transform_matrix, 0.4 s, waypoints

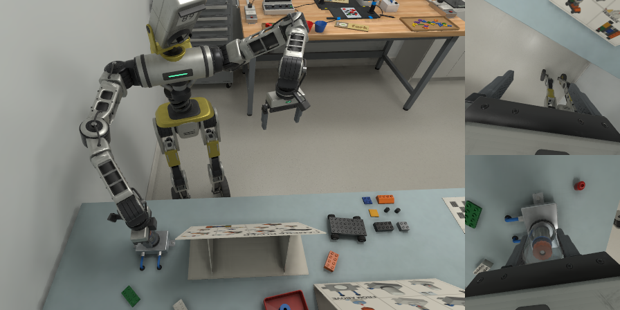R 603 -227 76, 0 0 -100, -99 16 0, 55. L 446 300 344, 0 0 -100, 0 -100 0, 110. Base. Camera 1025 -32 958, -61 17 -77, 28 96 -1
right matrix: -0.155 -0.988 0.000 0.603 -0.988 0.155 0.000 -0.227 0.000 0.000 -1.000 0.076; gripper: 0.055
left matrix: 1.000 0.001 0.000 0.446 0.001 -1.000 0.000 0.300 0.000 0.000 -1.000 0.344; gripper: 0.110
base: 0.000 0.000 0.000

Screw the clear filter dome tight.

right matrix: -0.856 -0.517 0.000 0.603 -0.517 0.856 0.000 -0.227 0.000 0.000 -1.000 0.075; gripper: 0.042
left matrix: 1.000 0.000 0.001 0.446 0.000 -1.000 0.000 0.300 0.001 0.000 -1.000 0.344
